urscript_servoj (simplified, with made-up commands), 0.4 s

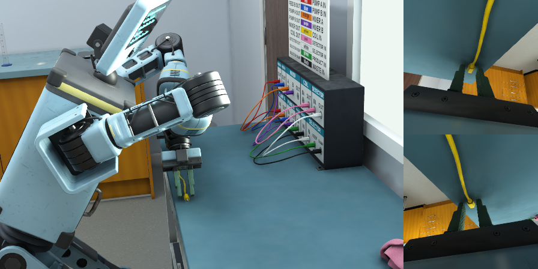R joints 144 13 -116 128 -72 98 17, 328 -166 879, 0 -64 -77, 100 0 0, 24. L joints 146 31 -122 139 -82 102 10, 328 263 879, 0 65 -76, -100 0 1, 24. Torso joints 340. Base. Camera 216 -1647 1540, 11 94 -32, 99 -13 -6
right: servoj([2.5217, 0.2204, -2.0258, 2.2382, -1.2580, 1.7155, 0.2884])
right: rq_move(200)
left: servoj([2.5518, 0.5390, -2.1308, 2.4190, -1.4245, 1.7746, 0.1753])
left: rq_move(200)
set_torso([0.340])
set_base([0.000, 0.000, 0.0000])

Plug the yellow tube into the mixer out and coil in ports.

right: servoj([2.5162, 0.2190, -2.0308, 2.2355, -1.2642, 1.7134, 0.2887])
right: rq_move(255)
left: servoj([2.5449, 0.5364, -2.1337, 2.4181, -1.4310, 1.7717, 0.1788])
left: rq_move(255)
set_base([0.000, 0.000, -0.0001])
